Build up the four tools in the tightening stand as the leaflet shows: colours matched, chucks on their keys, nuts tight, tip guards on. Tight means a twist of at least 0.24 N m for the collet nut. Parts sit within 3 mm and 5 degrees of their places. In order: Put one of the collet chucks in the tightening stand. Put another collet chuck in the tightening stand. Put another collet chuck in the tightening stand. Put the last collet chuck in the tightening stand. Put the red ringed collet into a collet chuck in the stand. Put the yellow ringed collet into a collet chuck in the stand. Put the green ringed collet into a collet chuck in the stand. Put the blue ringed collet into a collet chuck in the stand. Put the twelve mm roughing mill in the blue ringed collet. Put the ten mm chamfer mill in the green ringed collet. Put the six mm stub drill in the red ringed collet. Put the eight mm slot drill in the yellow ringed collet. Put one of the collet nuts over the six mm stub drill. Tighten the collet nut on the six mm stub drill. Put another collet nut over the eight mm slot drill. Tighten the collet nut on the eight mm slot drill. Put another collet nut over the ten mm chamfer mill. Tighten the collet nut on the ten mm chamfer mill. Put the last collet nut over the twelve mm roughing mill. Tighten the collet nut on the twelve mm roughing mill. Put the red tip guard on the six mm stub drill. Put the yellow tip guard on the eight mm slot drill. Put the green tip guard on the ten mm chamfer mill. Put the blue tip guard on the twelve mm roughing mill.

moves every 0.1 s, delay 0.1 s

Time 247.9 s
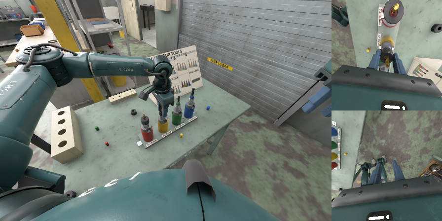C546 R598557303500600500595500469031e632526240 L496599341499600500481500598033e425535321 E512546

L499501500500554501500e500498500
L499501500500555501500e500497500
L499501500500555501500
L499501500500554500500
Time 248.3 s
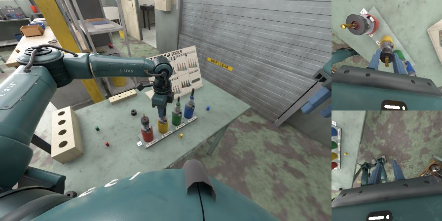C546 R598558303500600500595500469031e632526240 L496600341499600501549500587033e425536321 E512546

L499501501500554500500
L499501501500554501500
L499501501500554501500
L499501501500554501500
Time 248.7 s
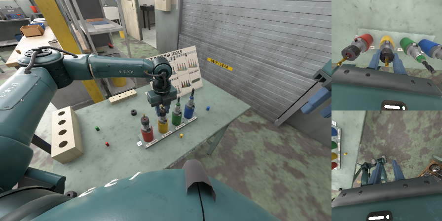C546 R598558303500600500595500469031e632526240 L496600342500600501599500516033e424537321 E512546

L499501501500550501500
L499501501500544501500e501497500
L499501501500534501500
L499501501500525501500
